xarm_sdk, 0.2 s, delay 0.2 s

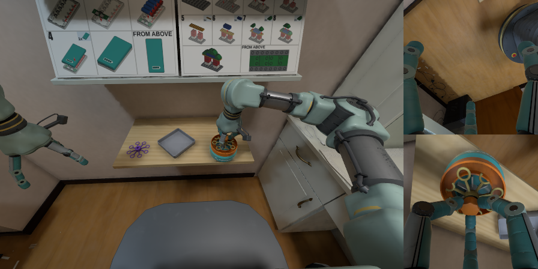R 510 -123 104, 21 0 -98, 0 100 0, 23, tips 0 -21 145, 17 10 145, -16 9 145. L 378 452 150, 0 0 -100, 0 -100 0, 142, tips 0 82 147, 71 -41 147, -71 -41 147. Base. Head -3 44. Camera 108 -2 520, 71 -4 -70, -5 -100 0
right.set_servo_cartesian([509.8, -122.8, 103.7, -180.0, 12.0, -179.8])
right.set_gripper_position(138)
right.move_thumb(0.0, -20.6, 145.2)
right.move_index(17.1, 9.9, 145.5)
right.move_middle(-15.9, 8.8, 144.8)
left.set_servo_cartesian([377.7, 451.8, 149.8, 179.9, 0.1, 0.0])
left.set_gripper_position(850)
left.move_thumb(0.0, 82.0, 146.6)
left.move_index(71.1, -41.1, 146.5)
left.move_middle(-71.1, -41.0, 146.5)
base.move(0.0, 0.0, 0.0)
head.move(-2.8, 44.0)

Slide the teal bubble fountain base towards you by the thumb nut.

right.set_servo_cartesian([508.8, -123.8, 99.5, -179.9, 11.9, -179.9])
right.set_gripper_position(155)
right.move_thumb(0.0, -22.8, 145.2)
right.move_index(19.0, 11.1, 145.4)
right.move_middle(-17.8, 10.1, 145.1)
left.set_servo_cartesian([377.6, 451.8, 149.9, 179.9, 0.1, 0.0])
base.move(-0.1, 0.1, 0.0)
